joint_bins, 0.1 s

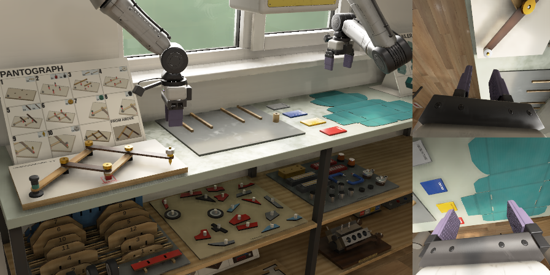R joints -36 17 35 132 33 -106 -12, 165 -447 189, 0 0 -100, 0 -100 0, 94. L joints 13 92 -124 135 -30 -46 5, -64 411 169, 0 0 -100, 97 -26 0, 36. Torso joints 503. Base. Camera -1130 929 600, 80 -47 -38, -50 -87 2

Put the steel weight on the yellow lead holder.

done
